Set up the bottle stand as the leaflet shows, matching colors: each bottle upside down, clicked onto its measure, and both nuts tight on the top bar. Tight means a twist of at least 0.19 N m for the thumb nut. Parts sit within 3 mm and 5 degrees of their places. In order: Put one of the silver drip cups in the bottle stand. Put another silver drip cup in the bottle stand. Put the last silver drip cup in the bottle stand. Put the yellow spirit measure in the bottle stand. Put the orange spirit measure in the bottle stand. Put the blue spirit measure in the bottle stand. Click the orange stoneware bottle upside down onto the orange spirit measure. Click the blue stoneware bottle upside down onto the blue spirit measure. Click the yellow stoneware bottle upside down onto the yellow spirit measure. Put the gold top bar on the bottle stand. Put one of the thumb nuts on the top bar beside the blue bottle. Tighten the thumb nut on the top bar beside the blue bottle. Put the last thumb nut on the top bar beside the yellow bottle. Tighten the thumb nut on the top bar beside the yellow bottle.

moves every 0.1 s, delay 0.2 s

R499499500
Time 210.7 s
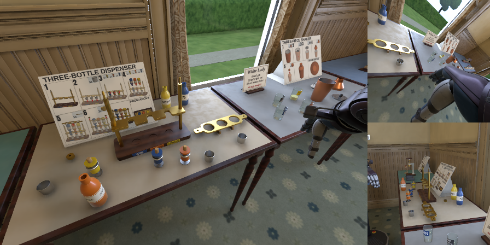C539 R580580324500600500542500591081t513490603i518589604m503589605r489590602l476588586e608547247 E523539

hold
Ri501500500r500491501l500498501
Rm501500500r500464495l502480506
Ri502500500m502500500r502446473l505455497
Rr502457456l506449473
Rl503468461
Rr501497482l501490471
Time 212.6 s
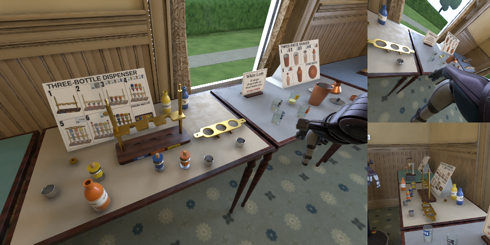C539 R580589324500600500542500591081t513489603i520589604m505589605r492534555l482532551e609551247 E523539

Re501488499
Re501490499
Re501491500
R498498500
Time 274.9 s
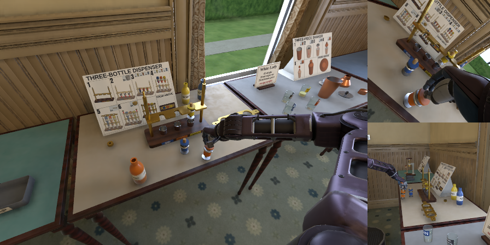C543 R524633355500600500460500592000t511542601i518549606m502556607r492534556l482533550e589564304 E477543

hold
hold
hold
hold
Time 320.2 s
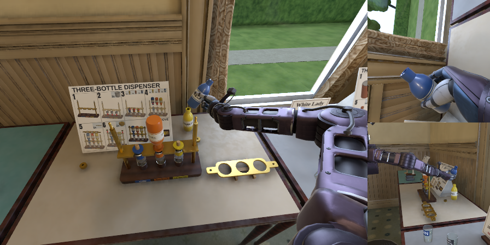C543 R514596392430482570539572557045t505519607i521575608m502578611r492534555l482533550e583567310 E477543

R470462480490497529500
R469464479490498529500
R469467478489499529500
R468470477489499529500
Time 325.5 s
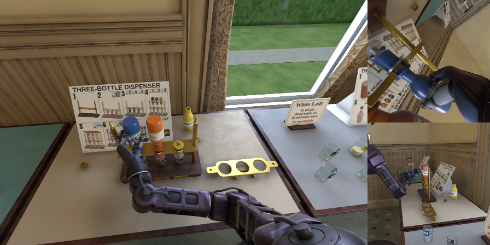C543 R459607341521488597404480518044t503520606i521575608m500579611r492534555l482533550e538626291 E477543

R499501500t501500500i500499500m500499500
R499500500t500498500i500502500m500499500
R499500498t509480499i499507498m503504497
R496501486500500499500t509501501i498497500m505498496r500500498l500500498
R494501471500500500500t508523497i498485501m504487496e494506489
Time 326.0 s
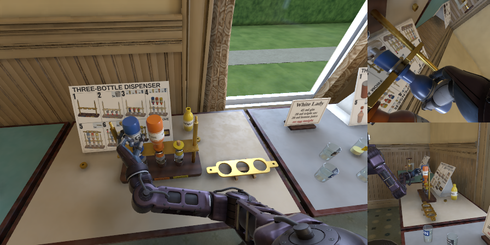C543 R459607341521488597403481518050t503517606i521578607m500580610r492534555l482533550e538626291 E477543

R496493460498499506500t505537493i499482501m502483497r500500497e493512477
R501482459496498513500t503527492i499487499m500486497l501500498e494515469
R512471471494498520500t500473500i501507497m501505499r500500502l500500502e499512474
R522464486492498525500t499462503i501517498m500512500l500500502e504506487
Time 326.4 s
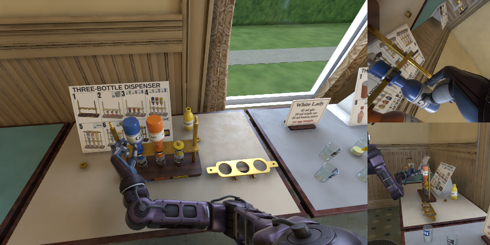C543 R458606330520491598404477518014t513537603i519561609m505566606r492534553l482533548e536629286 E477543

R528463504490498528500t499466502r500500502e507503492
R532466517489498528500i501509498r500500501e507502494
R534469528488499527500m500501500
R536473535487499527500
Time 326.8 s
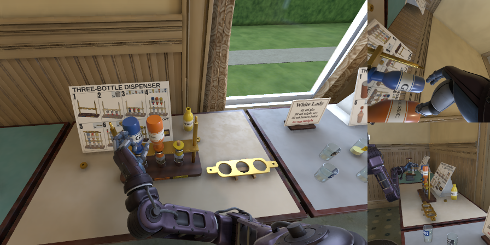C543 R467593326516511598417448520057t513505605i519574607m505576605r492533555l482533550e536632279 E477543

R537478541487499527500
R536483543487500525500
R537487545486500525500
R536491546485500525500
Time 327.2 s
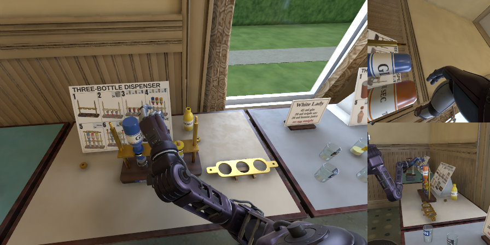C543 R481584341506533594441425530061t513503604i520576605m505576605r492533555l482533550e541630282 E477543

R535496547484500525500e520487515
R534500547484500525500e518488513
R533506545484500526500e515491509
R530512542484500526500
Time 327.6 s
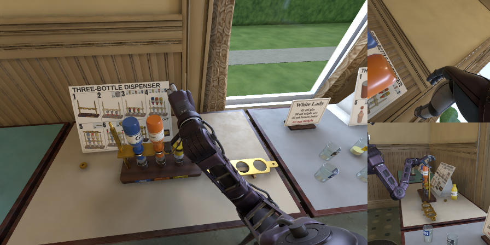C543 R495582359491552585468418547061t513503604i520576605m505576605r492533555l482533550e549625289 E477543

R527516539483500526500
R524520537483500525500
R520525532484500525500
R518530529483501525500
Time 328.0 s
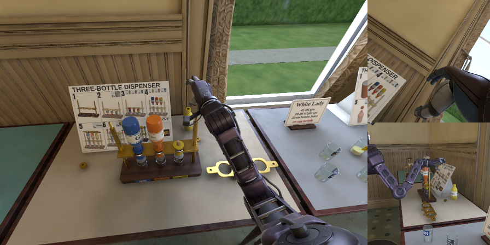C543 R506587376469564571497425566061t513503604i520576605m505576605r492533555l482533550e553622292 E477543

R517535526483501525500
R516537523483500525500
R513541520484500525500
R511543518484501525500
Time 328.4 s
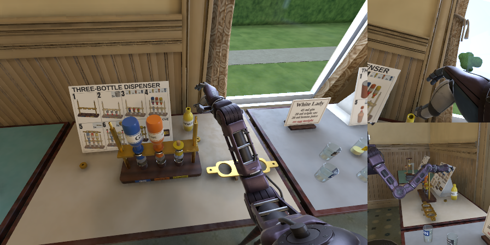C543 R513600387446564555520446582061t513503604i520576605m505576605r492533555l482533550e553622292 E477543

R508547516483501525500
R507550514483500525500
R504553512484500524500
R502553510486501521500
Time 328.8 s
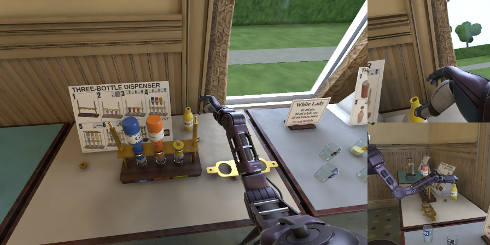C543 R516618394425552541534477591061t513503604i520576605m505576605r492533555l482533550e553622292 E477543

R498544507491501514500
R495532504495501507500
R496517501
hold
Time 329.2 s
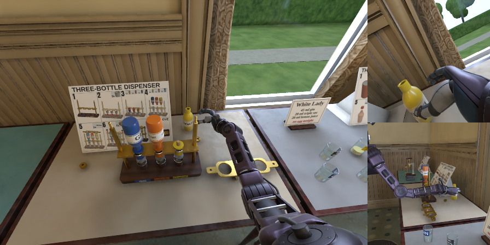C543 R516637398414538534537501593061t513503604i520576605m505576605r492533555l482533550e551621294 E477543

hold
hold
hold
hold
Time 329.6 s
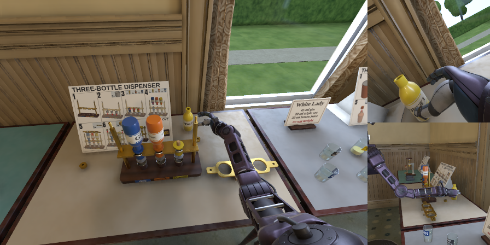C543 R516640398414537534538503592061t513503604i520576605m505576605r492533555l482533550e550621295 E477543

hold
R491503501t500492500i500508500m500508500
R483506504
R478508505500499500500t500494500
R479507506i500501500
R481506505
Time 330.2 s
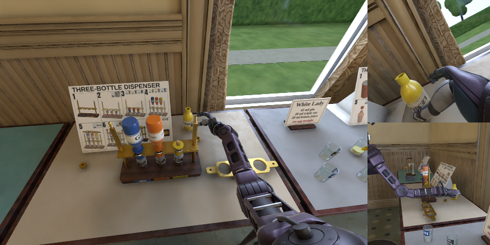C543 R512641399414537534538503593073t513496604i520583606m505582605r492533555l482533550e547621296 E477543

R484505505
R490504502
hold
hold
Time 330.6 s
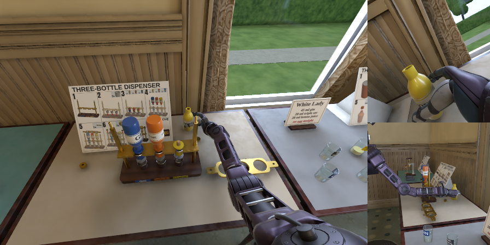C543 R505644401413537533537503593077t513495604i520584606m505584605r492533555l482533550e542619299 E477543

hold
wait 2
R500498499
hold
R500499499
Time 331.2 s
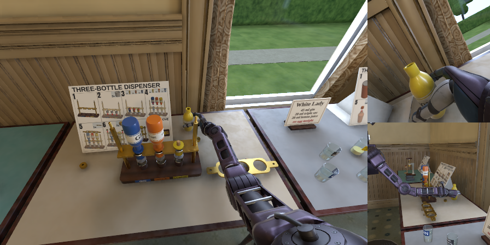C543 R504644402414537533537503593077t513495604i520584606m505584605r492533555l482533550e541619300 E477543

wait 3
Rt502513500i498493500m498487500
Rt503525501i498482502m498484501
Rt504535500i500485502m498490503
Ri501488502m499491503
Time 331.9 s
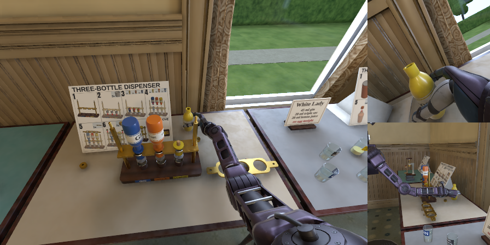C543 R504644402414537533537503593071t513498605i520582606m504581605r492533555l482533550e541619300 E477543

Rt502527497i501487501m499491503
Rt502534492i500483500m498489502
Rt501535491m498488500
Rm499487499
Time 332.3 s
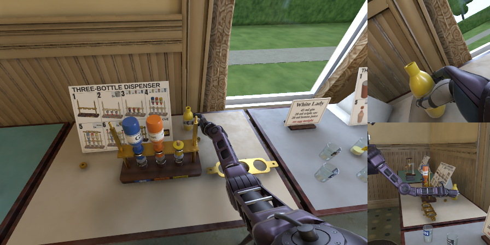C543 R504644402414537534537503593044t516516607i520574608m503573609r492533555l482533550e541619300 E477543

Rt500533491
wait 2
R499493499
R499486499
R500482499501500500500
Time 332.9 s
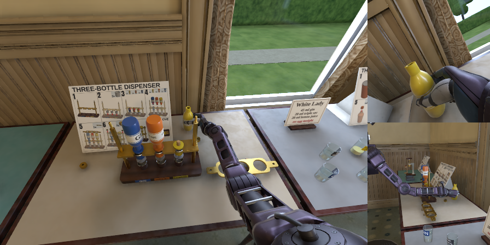C543 R504644402414538534537503593044t516518607i520574608m501574610r492533555l482533550e541619300 E477543

R500484498
R500489499
hold
hold
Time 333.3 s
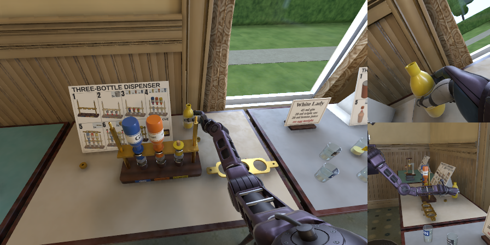C543 R505639401414538534537502593044t515518607i520574608m501574610r492533555l482533550e542619299 E477543

hold
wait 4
R499499498
R498498498
hold
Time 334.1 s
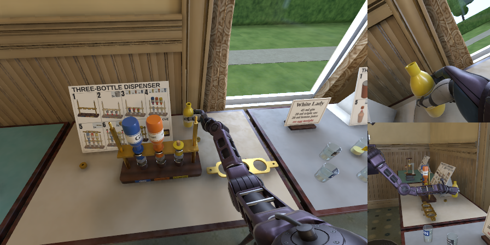C543 R505638402414537534537502593044t515518607i520574608m501574610r492533555l482533550e542619299 E477543

hold
hold
R501483497505500495500
R503465495511500489500
R504449491516500484500
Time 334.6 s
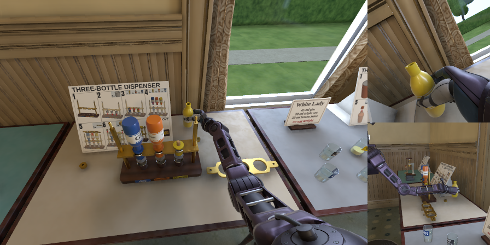C543 R504638401414537534537502593044t515518607i520574608m501574610r492533555l482533550e542619299 E477543

R503442489518500481500
R502440487519500479500
R501440486521500479500
R499442485521500479500
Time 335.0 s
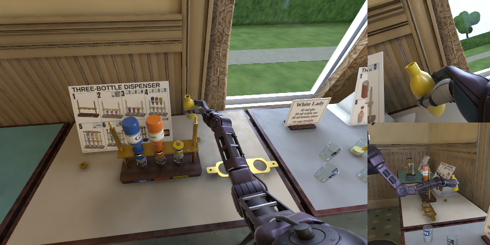C543 R506621399422547542535478591044t515518607i520574608m501574610r492533555l482533550e545621296 E477543

R498442483522500478500
R498444481521500477500
R498447479521500478500
R496450478522500478500
